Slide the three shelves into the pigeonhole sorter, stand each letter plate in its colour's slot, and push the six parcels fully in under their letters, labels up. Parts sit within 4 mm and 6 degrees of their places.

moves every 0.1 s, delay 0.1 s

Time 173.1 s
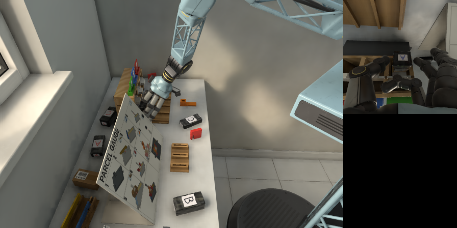C542 R477680469442581495499494400063t500461675i530587678m500548679r470475619e538525415

R514503497503502500500t500499500m500501500
R511503496504503500500
R508502498504503500500
R505502499
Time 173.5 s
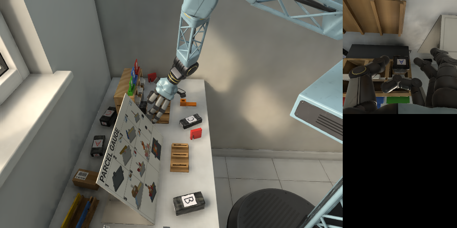C542 R482681468442581499497497400065t500460676i530587678m500548678r470475619e538525412

hold
hold
R500500500
hold
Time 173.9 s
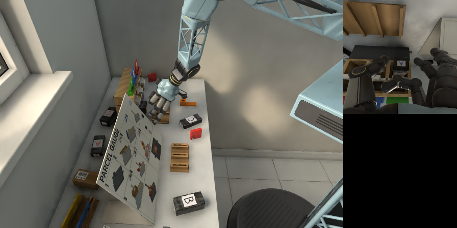C542 R484681468442581502495499400066t500459676i530587678m500548678r470475619e538525410

Rt500517501m500487500
Rm500489501
Rt500517501m500489502
Rt500513499m500489501
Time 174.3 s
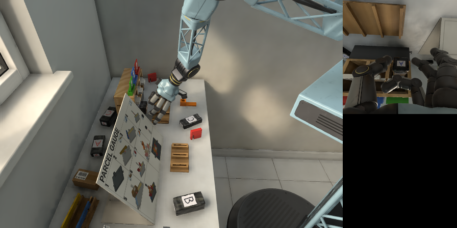C542 R484681468442581502495499400047t500470677i530587678m500540679r470475619e538525410

Rt500509499m500488500
Rm500487499
Rm500487499
Rm500490499
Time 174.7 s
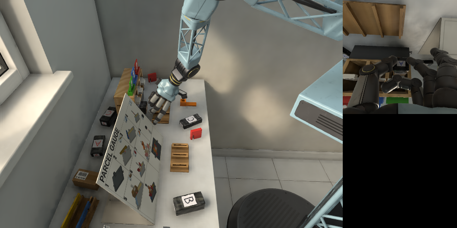C542 R484681468442581502495499400022t500482676i530587678m500527680r470475619e538525410

hold
Rm500497499
hold
hold
R499500500
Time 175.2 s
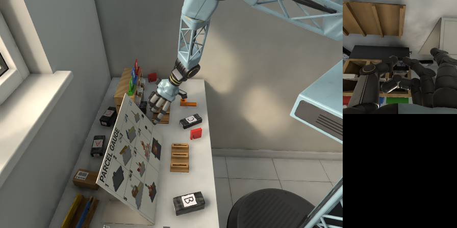C542 R484681468442581502495499400011t500483676i530587678m500517678r470475619e538525410

R497500499
R495501498
R493501498
R493500500
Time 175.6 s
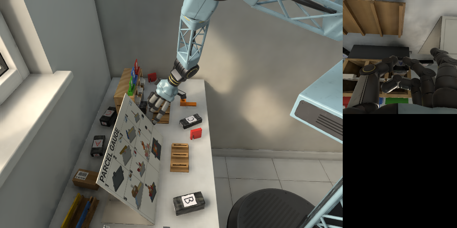C542 R482682468442581502495499400011t500483676i530587678m500517678r470475619e537525410

R493499501
R494500502
R493500503
R493500503
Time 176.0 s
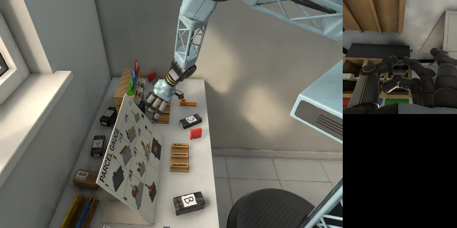C542 R479682468442581502495499400011t500483676i530587678m500517678r470475619e537526410

R493499503t500501500
R494500503
R493499503
R493500503
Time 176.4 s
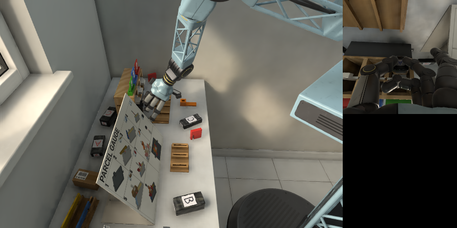C542 R477682469442581502495499400010t500484676i530587678m500517678r470475619e537526411

R493500502t500499500
R492499501
R491499501t500496501m500499501
Rt500495502
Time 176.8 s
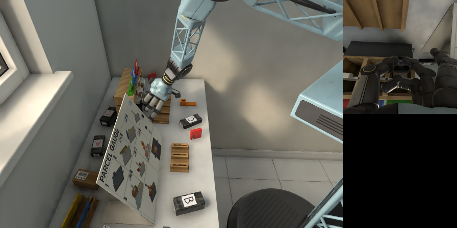C542 R476682470443582502495499400009t500485675i530587678m500517678r470475619e537527412

R491499500501500501500t500494503m500498502
Rt500493503
Rt500493503
hold
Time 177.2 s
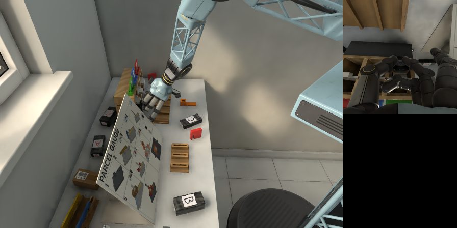C542 R476682470443582502495500400009t500483676i530587678m500515679r470475619e537526411

hold
R493500501e498504497
R497500501e498504496
R502500500
R507499499t500504498m500503499
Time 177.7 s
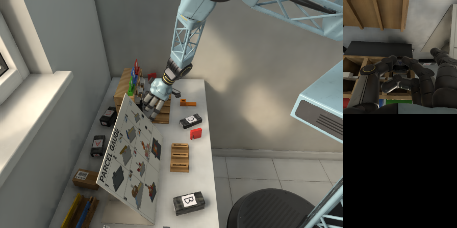C542 R476681470443582502495500400011t500481677i530587678m500515679r470475619e537527411

R511497498500500499500t500505498m500504498
R513494498500499498500m500502499
R514493499500499497500
R514494500
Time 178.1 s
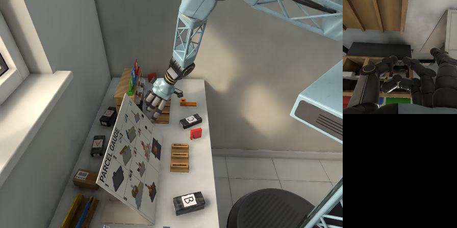C542 R480680469443582502496500400012t500482676i530587678m500518678r470475619e538525410

R511495499500499498500m500499500
R508496499499499498500
R504497499
R502498500500500499500
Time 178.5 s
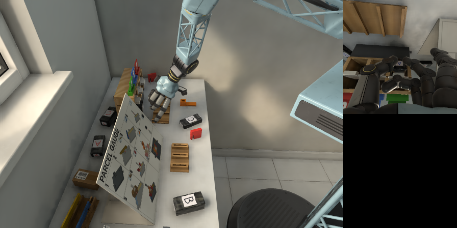C542 R484678469446584501497500400011t500483676i530587678m500517678r470475619e539521410

hold
R500500500
hold
hold
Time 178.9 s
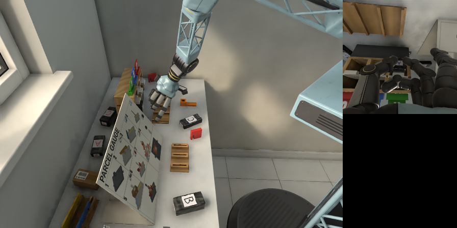C542 R485678469446584501497500400011t500483676i530587678m500517678r470475619e539521410

Rt500488500m500510500
Rt500482500m500511500
Rt500482500m500511500
Rt500481500m500513501
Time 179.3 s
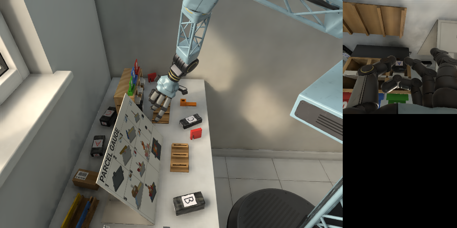C542 R485678469446584501497500400026t500475676i530587678m500524678r470475619e539521410

Rt500484500m500513501
Rm500513500
Rt500494499m500512499
hold
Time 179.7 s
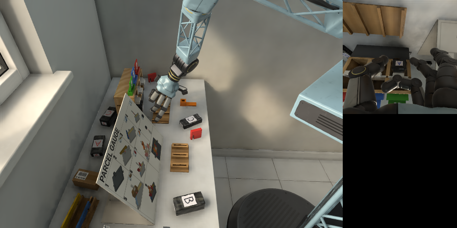C542 R485678469446584501497500400060t500456676i530587678m500539679r470475619e539521410

hold
hold
hold
R507499495
R516498489500499500500
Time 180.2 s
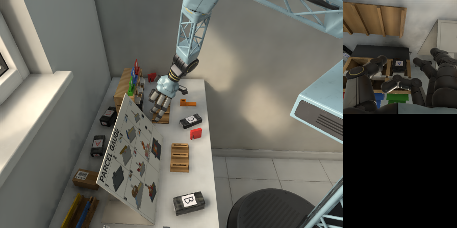C542 R485678469446584501497500400070t500453676i530587678m500547678r470475619e539521410

R527498481500498500500
R534497477500497499500
R538497475500497499500e502491483
R537496474500497499500e502491482
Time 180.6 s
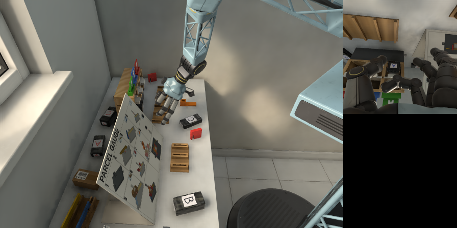C542 R494677462447585500499500400070t500453676i530587678m500547678r470475619e540518406

R537497473499497499500e502491484
R536496473499497499500e502492485
R530497468500497499500
R522499461500497500500
